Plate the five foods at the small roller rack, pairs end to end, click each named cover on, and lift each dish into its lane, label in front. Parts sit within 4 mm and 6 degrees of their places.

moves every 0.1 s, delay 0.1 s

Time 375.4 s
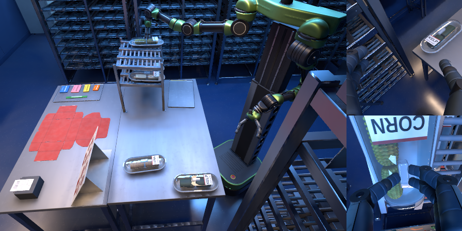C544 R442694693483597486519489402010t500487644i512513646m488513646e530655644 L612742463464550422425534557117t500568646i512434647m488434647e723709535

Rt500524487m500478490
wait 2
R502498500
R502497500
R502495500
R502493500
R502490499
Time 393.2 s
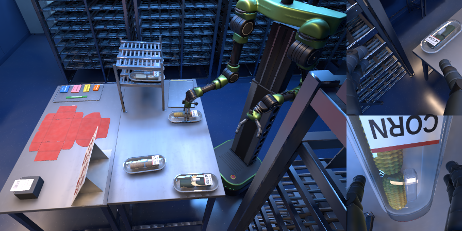C544 R526810575487598483508484402126t500426646i512573647m488573647e611729601 L613742463463551422425534557117t500568646i512434647m488434647e723709535

R500492501t500499500
R501484501
R501476500i500501500
R503471500501500500500t500504500i500497500m500496500
R504467498504500499500t500512500i500488500m500489500
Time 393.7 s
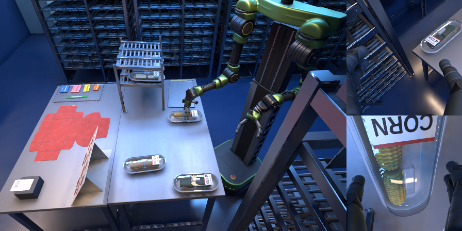C544 R526804575487598483508484402126t500426646i512573647m488573647e612729602 L613742463463551422425534557117t500568646i512434647m488434647e723709535

R506466498507500499500
R507469497508500499500t500510499i500490499m500490499
R507476497508500499500t500510499i500490499m500490499
R505485498t500511500i500489500m500490500
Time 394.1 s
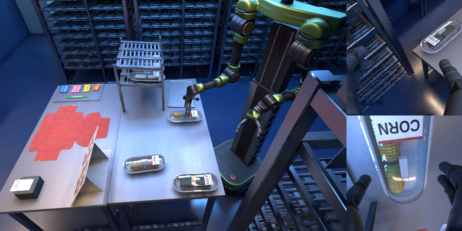C544 R528794575487599491508492401102t500439646i512559647m488559647e613729602 L613742463463551422425534557117t500568646i512434647m488434647e723709535

R502492499503500500500t500512500i500488500m500489500
R501497500t500512500i500488500m500488500
Rt500512500i500488500m500489500
Rt500512500i500488500m500489500
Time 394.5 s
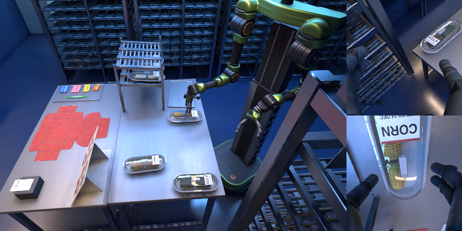C544 R528792575487599493508494401078t500452646i512546647m488547647e613729602 L613742463463551422425534557117t500568646i512434647m488434647e723709535

Rt500512500i500488500m500488500
Rt500512500i500488500m500488500
Rt500512500i500488500m500488500
Rt500502500i500499500m500499500
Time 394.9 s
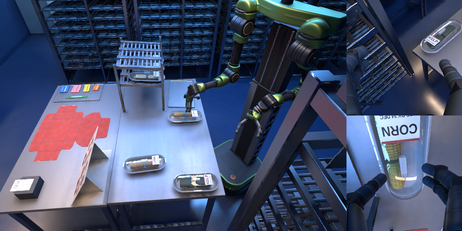C544 R529792575487599493508494401047t500468646i512531647m488532647e613729602 L613742463463551422425534557117t500568646i512434647m488434647e723709535

Rt500507499i500495499m500495499
Rt500501500i500499500m500498500
Rt500507499i500494499m500494499
Rt500502500i500498500m500498500
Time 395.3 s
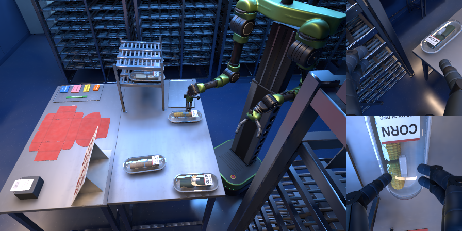C544 R529792575488599493508494401040t500472645i512528646m488529647e613729602 L613742463463551422425534557117t500568646i512434647m488434647e723709535

Rt500503500i500498500m500498500
R499502500t500500501
R496507500t500503500i500498500m500498500
R494513499501500500500t500499500i500499500
